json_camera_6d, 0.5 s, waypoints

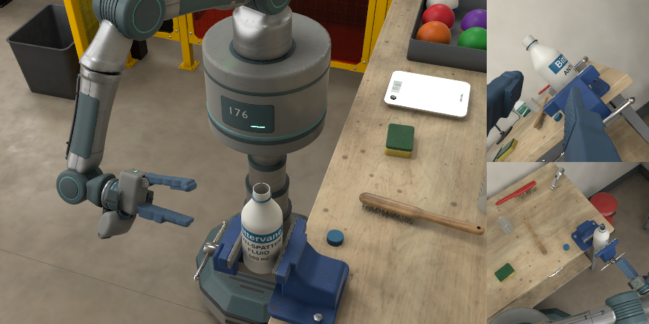R -113 109 1135, 91 26 -32, -19 95 24, 56. Camera 980, -3 -74 -67
{"arm": {"position": [-0.113, 0.109, 1.135], "rotation": [-0.366, 0.159, -0.917, -0.188, 0.952, 0.240], "gripper": 0.056}}

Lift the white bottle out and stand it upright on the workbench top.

{"arm": {"position": [-0.064, 0.048, 1.037], "rotation": [-0.100, -0.628, -0.772, -0.393, 0.738, -0.550], "gripper": 0.056}}
